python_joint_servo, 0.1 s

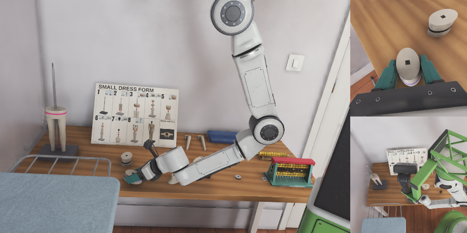R joints -29 -34 0 87 -71 -17 -97, 600 62 22, 76 12 -64, 16 -99 0, 51. Torso joints 570. Base. Camera -2 776 683, 48 -79 -38, -82 -56 10
arm.servo_j([-0.508, -0.587, -0.008, 1.526, -1.241, -0.293, -1.685])
arm.gripper.move(0.051)
torso.move(0.570)
base.move(0.000, 0.000, 0.000)

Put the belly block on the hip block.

arm.servo_j([-0.577, -0.614, -0.008, 1.616, -1.100, -0.369, -1.791])
arm.gripper.move(0.041)
